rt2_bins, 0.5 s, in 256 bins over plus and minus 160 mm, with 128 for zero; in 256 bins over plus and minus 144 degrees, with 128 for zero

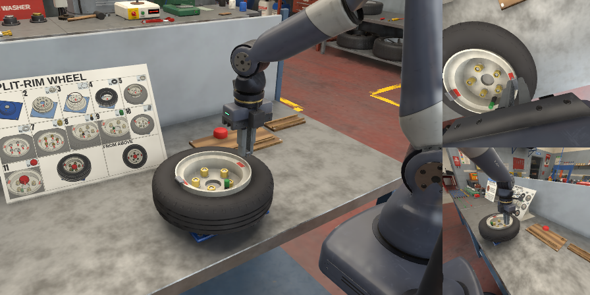R 421 167 135, 0 0 -100, -4 -100 0, 11. Base. Camera -202 661 573, 73 -49 -48, -55 -83 2

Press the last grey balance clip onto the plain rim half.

0 128 128 119 128 128 128 254 128 128 128
